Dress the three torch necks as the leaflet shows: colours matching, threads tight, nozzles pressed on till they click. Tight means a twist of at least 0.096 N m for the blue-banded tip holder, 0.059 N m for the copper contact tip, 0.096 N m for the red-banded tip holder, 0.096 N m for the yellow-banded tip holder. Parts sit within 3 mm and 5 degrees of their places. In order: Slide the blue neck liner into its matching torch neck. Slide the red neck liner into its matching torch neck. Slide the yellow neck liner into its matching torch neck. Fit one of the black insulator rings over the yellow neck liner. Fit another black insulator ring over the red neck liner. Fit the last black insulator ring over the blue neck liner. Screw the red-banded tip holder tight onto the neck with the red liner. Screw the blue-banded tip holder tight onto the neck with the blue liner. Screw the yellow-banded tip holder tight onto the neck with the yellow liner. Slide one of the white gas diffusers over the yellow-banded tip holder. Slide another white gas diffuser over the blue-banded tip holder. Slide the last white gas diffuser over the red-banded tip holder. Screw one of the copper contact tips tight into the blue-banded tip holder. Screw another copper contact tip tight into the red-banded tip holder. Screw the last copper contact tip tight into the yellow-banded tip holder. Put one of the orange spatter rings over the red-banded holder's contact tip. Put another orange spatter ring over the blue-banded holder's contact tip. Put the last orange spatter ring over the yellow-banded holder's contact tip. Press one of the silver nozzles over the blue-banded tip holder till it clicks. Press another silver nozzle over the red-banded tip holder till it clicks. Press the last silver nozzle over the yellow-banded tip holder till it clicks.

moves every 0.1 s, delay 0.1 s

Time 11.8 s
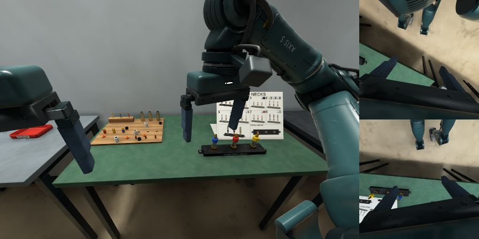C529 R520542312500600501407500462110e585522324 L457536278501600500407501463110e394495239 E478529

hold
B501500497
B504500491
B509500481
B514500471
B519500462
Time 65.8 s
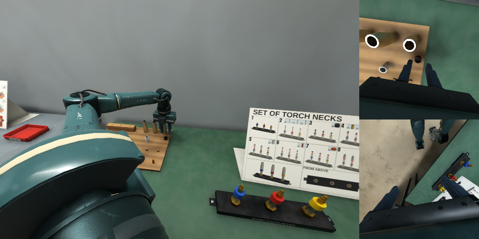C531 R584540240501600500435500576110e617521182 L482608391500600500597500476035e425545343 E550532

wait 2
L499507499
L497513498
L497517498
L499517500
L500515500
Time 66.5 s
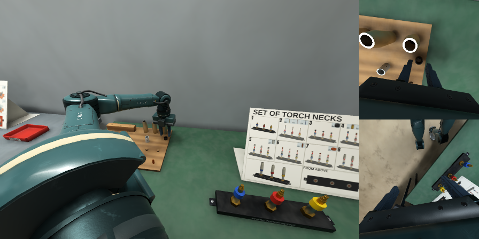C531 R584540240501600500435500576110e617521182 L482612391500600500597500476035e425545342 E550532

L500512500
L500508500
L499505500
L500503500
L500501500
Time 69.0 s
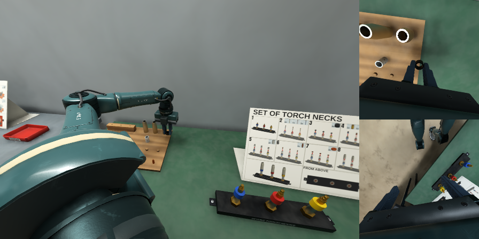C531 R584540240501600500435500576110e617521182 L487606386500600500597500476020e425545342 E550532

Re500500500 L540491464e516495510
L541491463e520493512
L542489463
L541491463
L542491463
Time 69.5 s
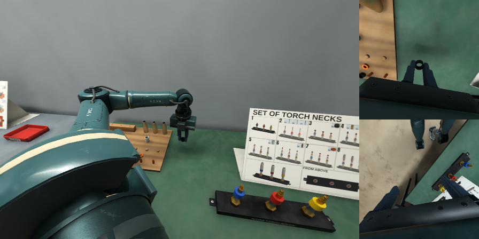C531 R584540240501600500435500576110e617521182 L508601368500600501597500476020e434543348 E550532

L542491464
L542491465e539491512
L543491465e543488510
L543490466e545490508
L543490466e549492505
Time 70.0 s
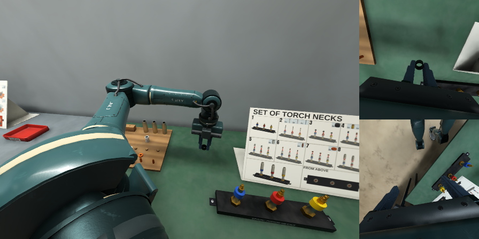C531 R584540240501600500435501576110e617520183 L531596349500600500597500476020e453538354 E550532

L544490466
L544491467
L545491467
L545491468
L545491469
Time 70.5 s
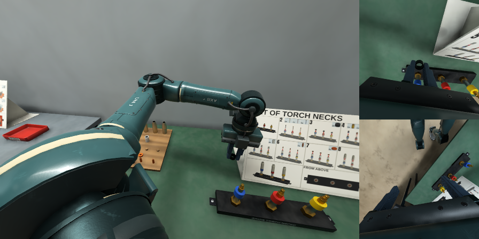C531 R584540240501600500435501576110e617520183 L556590330500600500597500476020e485534354 E550532

L545490469
L546490469
L547490469e548491476
L547491470501500499500
L546491471
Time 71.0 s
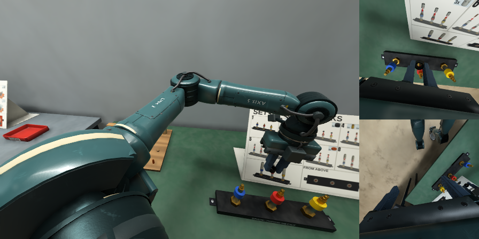C531 R584540240501600500435500576110e617521183 L578586315499600499597500476020e506532346 E550532

L547491470
L546492470
L540499474
L532506479
L519511489
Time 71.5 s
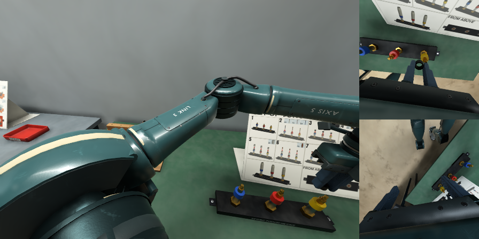C531 R584540240501600500435500576110e617521183 L601584300499600500597501476020e528531327 E550532

L507512497
L501509501
hold
hold
hold
hold
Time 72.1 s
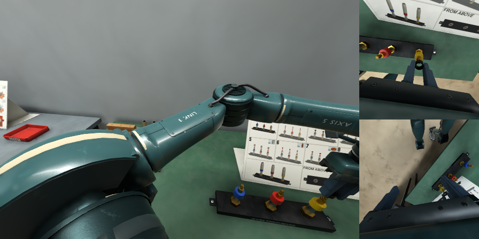C531 R584540240501600500435500576110e617521182 L604588298500600500597500476020e533533322 E550532

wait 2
L499503500
L499507500
L500511500
L500512500
L500511499
L500509500
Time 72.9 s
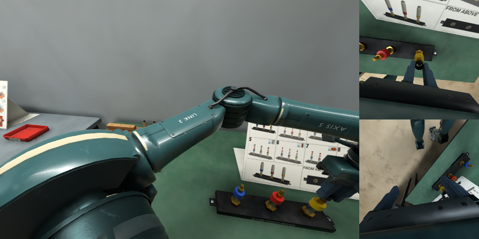C531 R584540240501600500435500576110e617521182 L604592298500600500597500476020e532535323 E550532

L500506500
L500504500
L500502500
hold
hold
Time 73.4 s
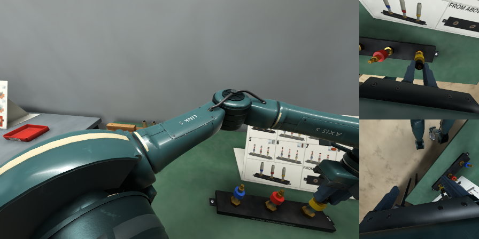C531 R584540240501600500435500576110e617521182 L604595298500600500597500476020e533537323 E550532

L500503500
L500506500
L500508500
L500507500
L500505500
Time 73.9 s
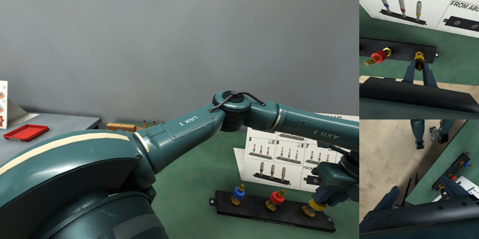C531 R584540240501600500435500576110e617521182 L604597298500600500597500476020e533538323 E550532

L500503500500500500515
hold
hold
hold
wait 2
L500487500500499500500
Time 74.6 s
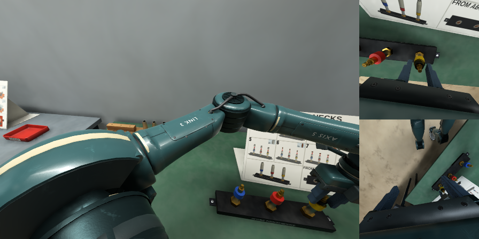C531 R584540240501600500435500576110e617521182 L604598298500600500597500476035e533538323 E550532

L499473500
L496459502
L490454505500499500500
L476460512
L462473518
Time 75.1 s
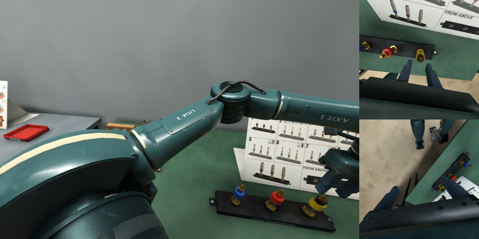C531 R584540240501600500435500576110e617521182 L602583299500600500597500477035e531531324 E550532

L452489523500499501500
L449501525
L448508525
L447509525499499501500
L447509525
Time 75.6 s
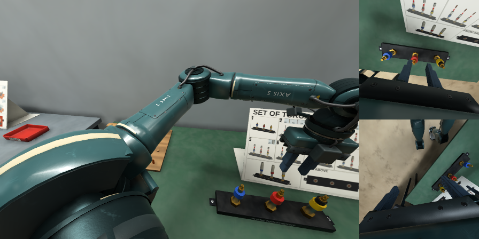C531 R584540240501600500435500576110e617521182 L579577310500600500598500478035e510527342 E550532

L448509525
L448509524500499501500
L447509524
L447509525
L449509525499499500500e441508506
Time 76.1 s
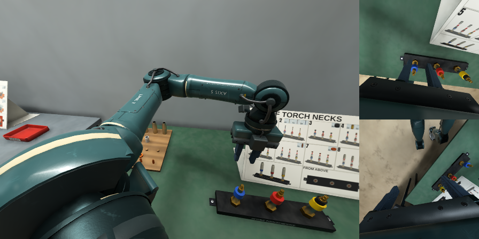C531 R584540240501600500435500576110e617521182 L551582323500600500598500480035e482531354 E550532

L448509525
L448508524
L449508524
L450508524500499501500
L450508525
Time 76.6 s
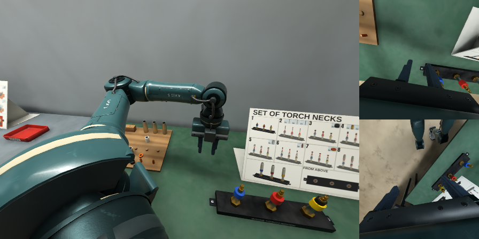C531 R584541240501600500435500576110e617521182 L524586336501600500598499481035e450537354 E550532

L450508525
L450508525
L449508525500499500500
L449507525
L449508525500499501500e463513466
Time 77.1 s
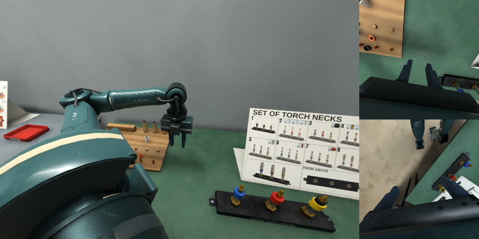C531 R584541240501600500435500576110e617521182 L497590349501600500598499483035e422544340 E550532

L450508525e468512468
L450508525e472512468
L449508526501499501500e478510471
L450508526
L450508526500499500500
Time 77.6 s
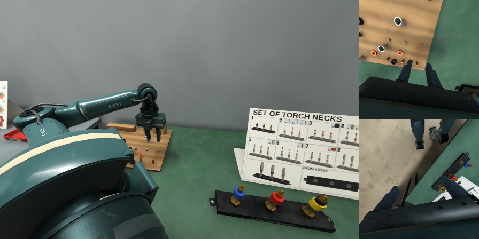C531 R584540240501600500435500576110e617521182 L470594362500600500599500484035e406550323 E550532

L449508526500499500500
L449508525e492504485
L449508526e494505488
L450508526501499501500e496502492
L450509525e498500496
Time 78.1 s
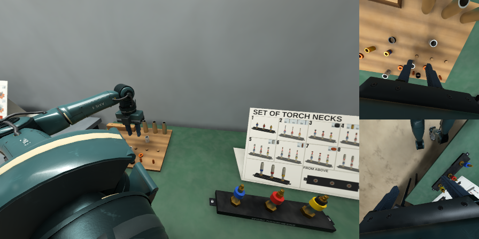C531 R584540240501600500435500576110e617521182 L440599377501600499599499485035e400552313 E550532

L457513522
L466517517
L481518510
L494515504
L501509501500499500500
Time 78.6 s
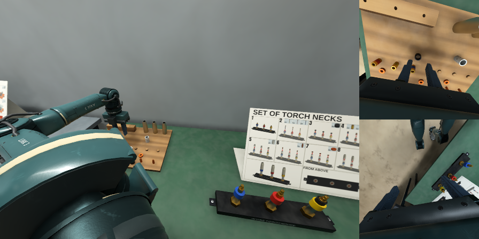C531 R584540240501600500435500576110e617521182 L423606385500600500599500486035e400552313 E550532

L501503500
hold
hold
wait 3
L499507499
L498514499
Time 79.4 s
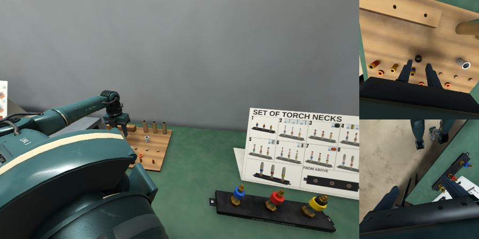C531 R584540240501600500435500576110e617521182 L423608385500600500599500487035e400552313 E550532

L498517499e500504499
L500517499e500504499
L500515500e500502499
L500512500e501501502
L500508500e501502502
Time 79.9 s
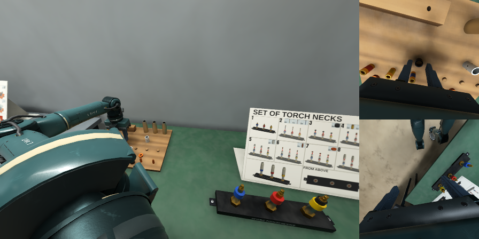C531 R584540240501600500435500576110e617521182 L422616385500600500599500487035e400553313 E550532

L500505500
L500502500
hold
hold
L500500500500500500474
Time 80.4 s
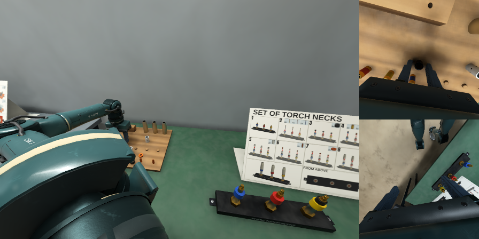C531 R584540240501600500435500576110e617521182 L422618385500600500599500487035e401553313 E550532

hold
hold
hold
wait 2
L500499500
L500493500
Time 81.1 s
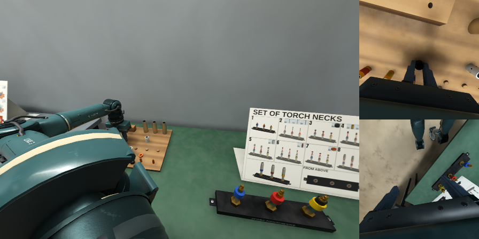C531 R584540240501600500435500576110e617521182 L422618385500600500599500487020e401553313 E550532

L500486500
L500479500
L500477500
L500481500
L500487500
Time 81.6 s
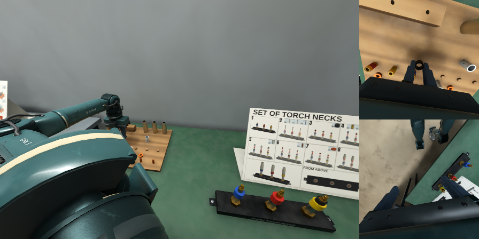C531 R584540240501600500435500576110e617521183 L422610385500600500599500487020e400552313 E550532

hold
L500498500
hold
hold
L510499495e499503497
L522497488e499504497
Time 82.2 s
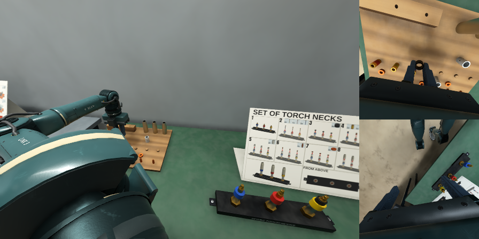C531 R584540240501600500435500576110e617521182 L422607385500600500599500487020e400551313 E550532

L535494481e499504497
L542493477
L546492475
L548492474
L549491473e505499510
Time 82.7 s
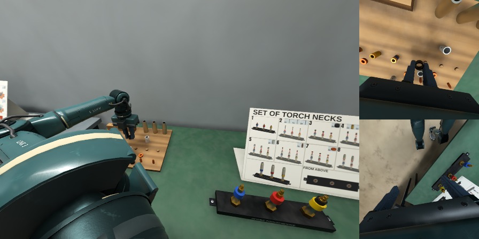C531 R584540240501600500435500576110e617521182 L440604375500600500599501487020e400552312 E550532

L548492473e507501513
L548492474e509499517
L548492474e512497521
L548491473
L548492473
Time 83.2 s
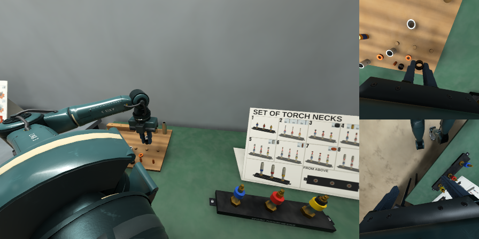C531 R584540240501600500435500576110e617521183 L466600362499600500599501487020e404551320 E550532

L548492473
L548492474
L547492474
L548492474
L547492475
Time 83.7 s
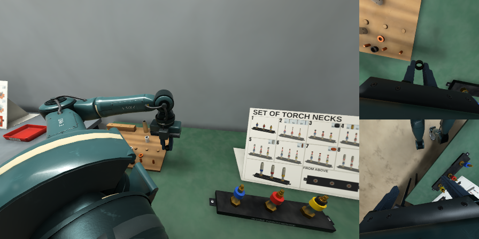C531 R584540240501600500435500576110e617521182 L494595347499600500599501487020e422545340 E550532

L548492474
L547492474e552484526
L548492474
L548491475
L548492475
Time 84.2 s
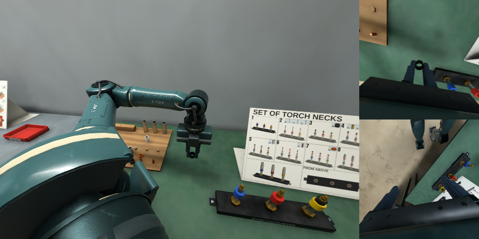C531 R584540240501600500435501576110e617521183 L517591334499600500599501487020e444538352 E550532

L548492475
L548492475
L548492475e558486497
L548492475
L548492475
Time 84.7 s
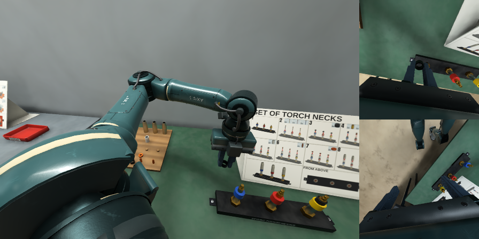C531 R584540240501600500435501576110e617521182 L542587321499600500599501487020e475532355 E550532

L548493475
L549492475501500499500
L547494476
L541500478
L533507483
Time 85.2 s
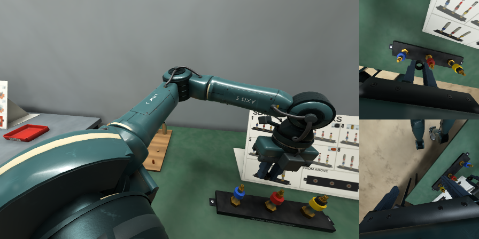C531 R584540240501600500435501576110e617521183 L568583307500600500599500487020e503528346 E550532

L519511491
L507513498
L500508501
hold
hold
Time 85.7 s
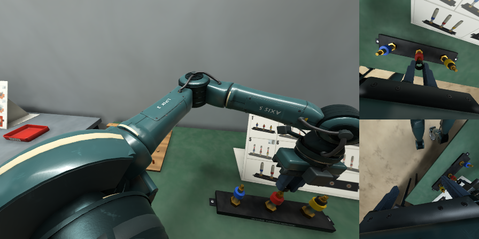C531 R584540240501600500435500576110e617521182 L577588303500600500599500487020e512530342 E550532

L500500500
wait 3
L500504499
L500507498
L500510498
L500511499
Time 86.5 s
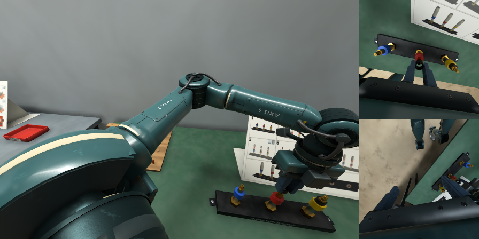C531 R584540240501600500435500576110e617521182 L577590302500600500599500487020e512531342 E550532

L500511500
L500509500
L500507500
L500505500
hold
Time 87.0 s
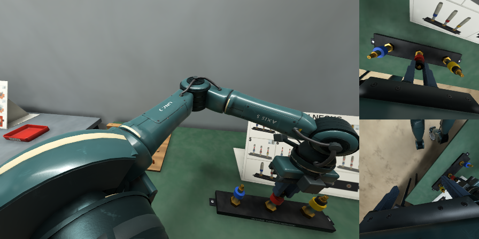C531 R584540240501600500435500576110e617521182 L577595302500600500599500487020e513534342 E550532

hold
hold
L500503500
L500506500
L500507500
L500506500
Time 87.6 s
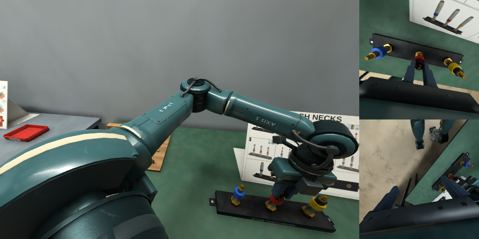C531 R584540240501600500435500576110e617521182 L577597302500600500599500487020e513534342 E550532

L500505500
L500503500500500500515e501498499
hold
L500501500
hold
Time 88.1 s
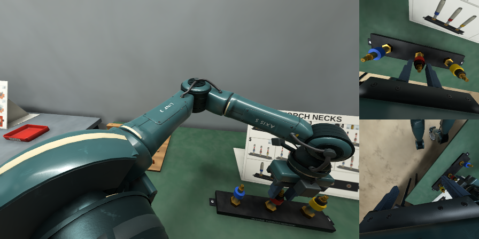C531 R584540240501600500435500576110e617521182 L577598302500600500599500487035e513535342 E550532

hold
hold
L500487500500498500500
L500473500500496500500
L497460502500495500500
L490454504500495500500
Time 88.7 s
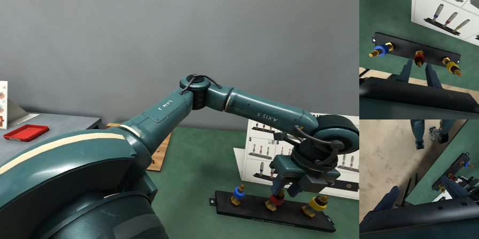C531 R584540240501600500435500576110e617521182 L577591302500600500600500490035e513532342 E550532

L475461509500495500500
L460475515500495500500
L450493518499495501500
L446504519499495501500
L446511519500495501500
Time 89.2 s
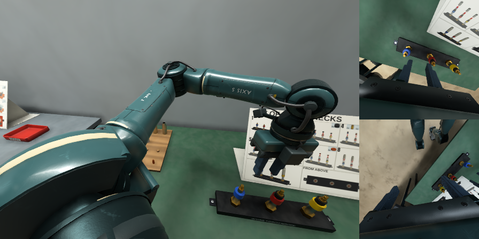C531 R584540240501600500435500576110e617521182 L559578309500600500600500499035e498525348 E550532

L446512519500495501500
L446513519500495501500
L446512519499495501500
L446512520499495500500
L447512519500495500500
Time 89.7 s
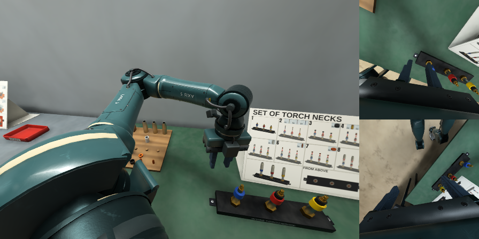C531 R584540240501600500435500576110e617521182 L531583319500600500600500509035e468531355 E550532

L447512519500495501500
L448511519500495501500
L447511519500495501500
L448511519500495500500
L448511519500495500500
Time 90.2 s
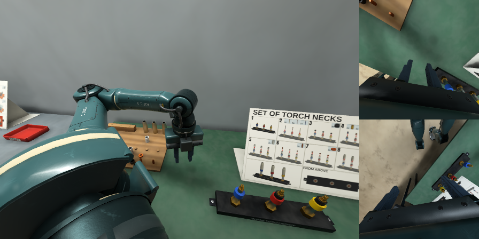C531 R584540240501600500435500576110e617521182 L503589329500600500598500518035e433541347 E550532

L448511520500495501500e445523453
L448511520500495501500
L449511520500495500500
L448511520501495501500
L448512521501494501500e474514450
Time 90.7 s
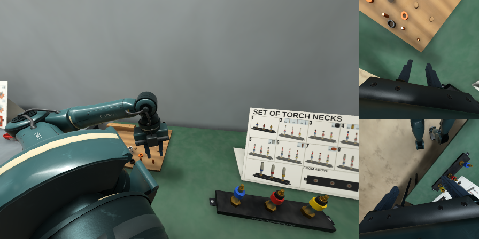C531 R584540240501600500435500576110e617521182 L472595341501600500596500528035e402553316 E550532

L448512521500495501500e480513454
L449513520500495500500e486509459
L455516517500495500500e490505467
L466519514501495501500e494502478
L481519509501497501500e497502488
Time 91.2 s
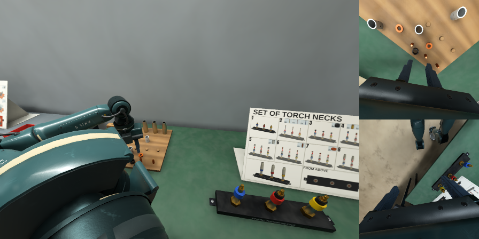C531 R584540240501600500435500576110e617521183 L448603350500600500593500537035e395557297 E550532

L494515503
L500509500
hold
L500500500
hold
hold
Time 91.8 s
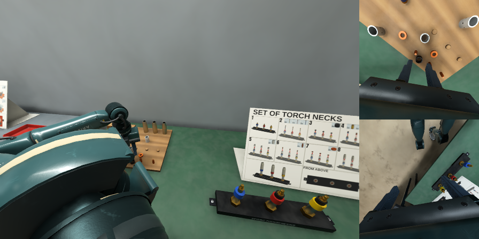C531 R584540240501600500435500576110e617521182 L446608350500600500593500538035e395557295 E550532

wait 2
L501507499
L502514498
L502517498
L501517499
L500515500e501504500
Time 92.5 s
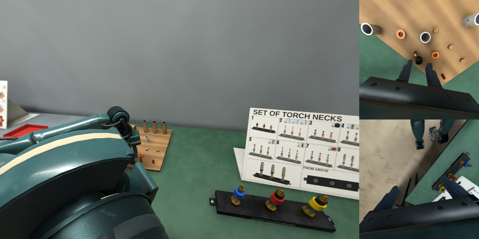C531 R584540240501600500435500576110e617521182 L446612350500600500593500538035e395557295 E550532

L500513500
L500509500
L500506500
hold
hold
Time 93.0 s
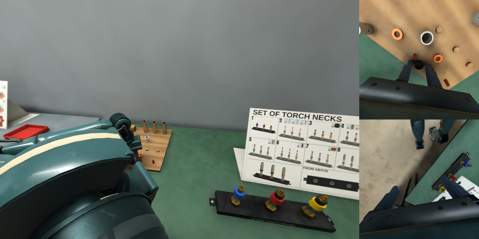C531 R584540240501600500435500576110e617521182 L446619350500600500593500538035e395558295 E550532

L500499500500500500475
hold
L500500500
hold
L500499500
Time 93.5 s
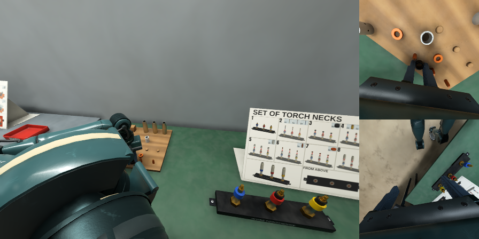C531 R584540240501600500435500576110e617521182 L446619350500600500593500538020e395558295 E550532

L500493500
L500486500
L500480500
L500477500e500501500
L499481500
